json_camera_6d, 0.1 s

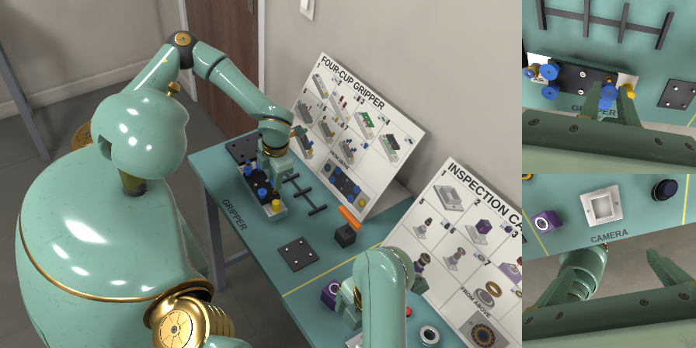R 185 294 863, -1 68 73, 50 64 -59, 110. L 37 20 1256, 0 68 74, 44 66 -61, 24. Base. Camera 1828, 0 -68 -73
{"right": {"position": [0.185, 0.294, 0.863], "rotation": [0.866, -0.357, 0.350, 0.499, 0.637, -0.588], "gripper": 0.110}, "left": {"position": [0.037, 0.020, 1.256], "rotation": [0.898, -0.327, 0.295, 0.441, 0.659, -0.609], "gripper": 0.024}, "base": [0.000, 0.000, 0.000]}

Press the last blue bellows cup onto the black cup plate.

{"right": {"position": [0.185, 0.294, 0.863], "rotation": [0.866, -0.357, 0.350, 0.500, 0.636, -0.588], "gripper": 0.110}, "left": {"position": [0.037, 0.020, 1.256], "rotation": [0.897, -0.327, 0.296, 0.441, 0.660, -0.608], "gripper": 0.014}, "base": [0.000, 0.000, 0.000]}
